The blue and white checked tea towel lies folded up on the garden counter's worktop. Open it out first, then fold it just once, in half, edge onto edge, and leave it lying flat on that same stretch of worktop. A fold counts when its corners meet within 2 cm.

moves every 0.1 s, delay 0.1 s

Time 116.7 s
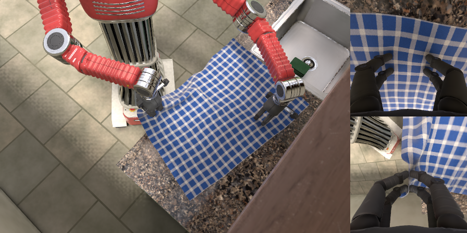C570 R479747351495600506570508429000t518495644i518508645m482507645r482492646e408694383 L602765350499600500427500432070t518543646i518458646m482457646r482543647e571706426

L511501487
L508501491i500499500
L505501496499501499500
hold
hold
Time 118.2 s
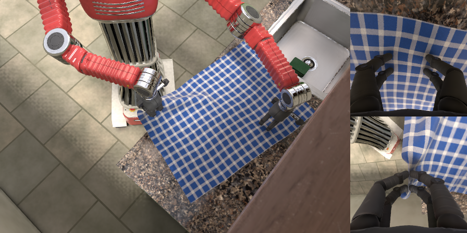C570 R479747351495600506570508429000t518495644i518508645m482507645r482492646e408694383 L605765346500600500425500433070t518543646i518457647m482457647r482543647e566702418

hold
Lr500499500
hold
hold
Li500499500m500500501
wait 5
Lr500501500
hold
hold
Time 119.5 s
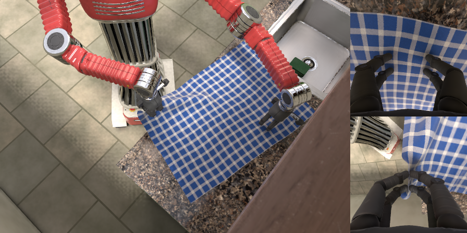C570 R479747350495600506570508429000t518495644i518508645m482507645r482492646e408694383 L605765346500600500425500433070t518543646i518457647m482457647r482543647e566702418

hold
hold
hold
Lm500499500r500499500
Li500499499
hold
hold
hold
Li500501501
L500501501500500500500
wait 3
Lr500500501
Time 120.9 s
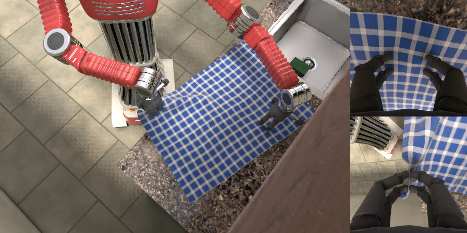C570 R479747351495600506570508429000t518495644i518508645m482507645r482492646e408694383 L605765346500600500425500433071t518543646i518456647m482457647r482543646e566702418

hold
R500499501 L501498501
R499500502t500519489 L500489501
R498502502 L496480498499500499500r500500499
R496503503 L487474492495502497500r500500499
R496505504500500501500 L476476486492503495500
R496506503501501501500 L467482481489504493500m500501500
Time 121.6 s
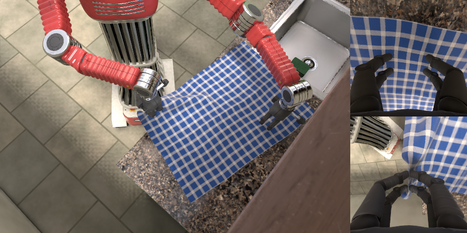C570 R478749351495600506570508429000t518495644i518508645m482507645r482492646e407695383 L603759344502600497425500434070t518543646i518457647m482457647r482542647e569701421

R496506502 L461488477487504492500
R496506501501501501500 L459490475486505491500
R496506502 L460490475486505491500
R497506503501501501500 L460491475486505492500
R496506502 L459493475486505492500
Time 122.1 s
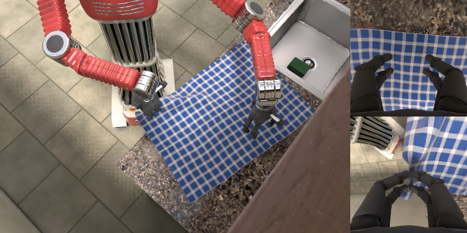C570 R476753352493599508569510428000t518495644i518508645m482507645r482492646e406697383 L583752330518595473419498441070t518543646i518457647m482457647r482543646e572707427

R496506502501501501500 L458495473486505492500
R496506502501501501500 L457499473486505491500e486516491
R496507503501501501500 L456502472487504492500
R496508502501501501500e497501500 L455503471487504492500
R495508502501501501500 L455503471487504492500
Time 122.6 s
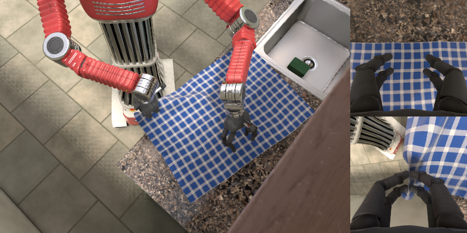C570 R474756353491599509567513427000t518495644i518508645m482507645r482492646e405699383 L564751316527584452415498448070t518543646i518457647m482457647r482543646e566713424

R495506502501501501500 L457505473487504492500
R496507503 L462510476488504493500
R496507502 L468515480490504494500
R496506501 L481519489494502496500e488507494
R498503501500501500500 L493518496e496501497
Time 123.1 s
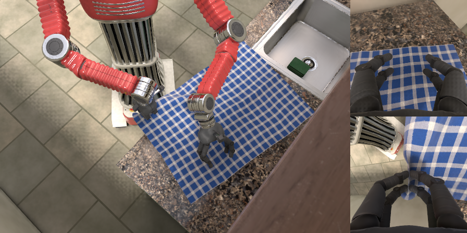C570 R472761353490599511566515427000t518495644i518508645m482507645r482492646e404701383 L543756301533567434411499455070t518543646i518457647m482457647r482543646e554720416

L500510501e501499500
hold
R500499501 L500498501
hold
hold
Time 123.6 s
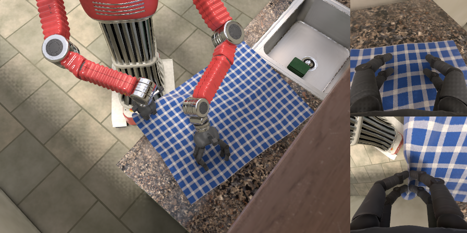C570 R471762353491599511566515426000t518495644i518508645m482507645r482492646e404701383 L542761301534566433411500454070t518543646i518457647m482457647r482543646e554720416

hold
Rt500518490i500471482m500472483r500530481 L500499501
R499498502t500505496i500485491m500486492r500516490 L500501501
R498498502t500484501i500510499m500511500r500491499 L500503501
R497499502t500475502i500524501m500525502r500476501 L500503501
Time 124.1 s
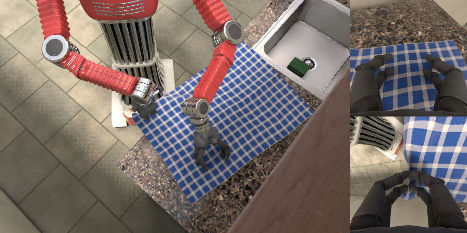C570 R471762353491599511566515426000t518492644i518509644m482508644r482491645e403702383 L542762301534566433411500454070t518543646i518457647m482457647r482543646e554720416

R498499503t500472503i500527502m500528503r500473502 L500503501
R498499503t500483501i500520502m500520502r500480501 L500503501
R498498502t500494500i500508500m500508500r500492500 L499505501
R501499500i500501500m500501500 L500498501
R502499499 L500498501
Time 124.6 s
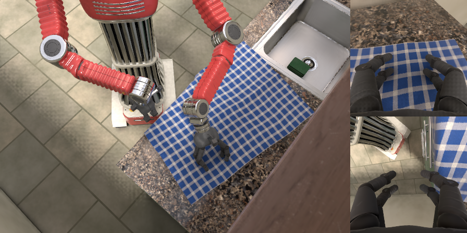C570 R470762354491599511566514426051t518466646i518534646m482534646r482467646e402702383 L542762301534566433411500454070t518543646i518457647m482457646r482543646e554720416

hold
hold
Lm500499500
hold
hold
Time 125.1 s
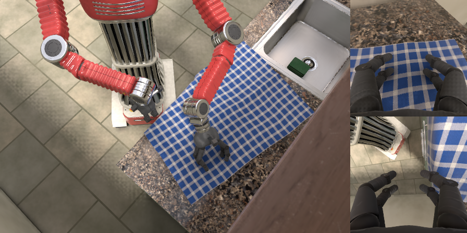C570 R471762354491599511566515426050t518467646i518533646m482533647r482467646e402702383 L542762301534566433411500454070t518543646i518457647m482457647r482543646e554720416

hold
hold
hold
hold
hold
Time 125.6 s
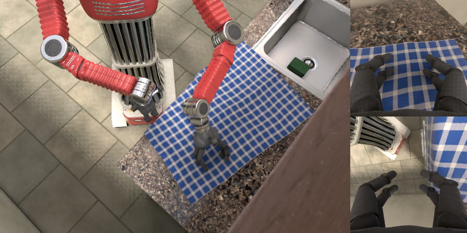C570 R471762354491599511566515426050t518467646i518533646m482533647r482467646e402702383 L542762301534566433411500454070t518543646i518457647m482457646r482543646e554720416

hold
hold
hold
hold
hold
